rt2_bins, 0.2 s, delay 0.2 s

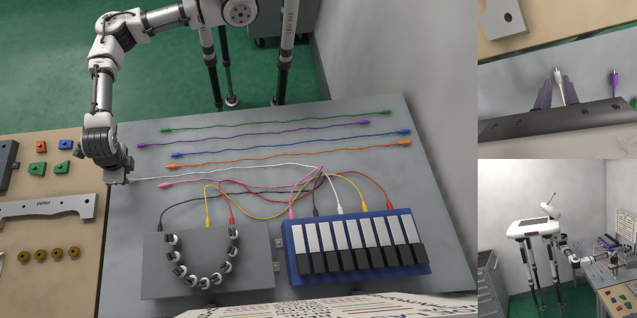R 707 -317 48, 3 -17 -99, -98 -19 0, 22. Base. Camera 945 106 824, -38 -10 -92, -10 99 -6

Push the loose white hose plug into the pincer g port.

0 128 128 118 128 128 128 205 128 128 128
